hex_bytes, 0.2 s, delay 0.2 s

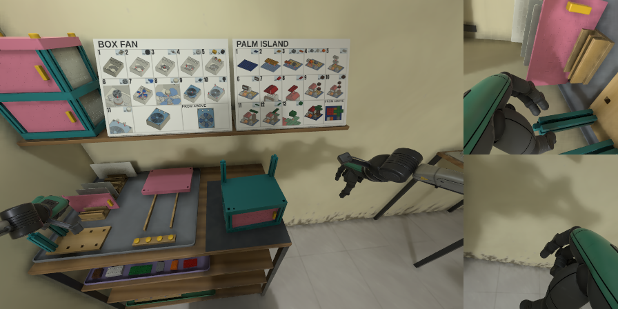R 388 434 382, -7 100 2, 29 0 96, 44, tips 15 6 125, 15 87 125, 6 43 75, -10 40 66, -21 39 60. L -616 513 295, -64 76 -6, 10 0 -100, 31, tips 15 -24 124, 23 -70 125, 6 -70 125, -10 -40 66, -21 -39 59. Base. Head -6 36. Camera 1426, 0 61 79, 100 0 0

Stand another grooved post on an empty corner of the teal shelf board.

8008008008008008008A28008008008008008008008008008008008008008008007FD80283E800800800AD9800800800800800800800800800800800800800800800800800800800800
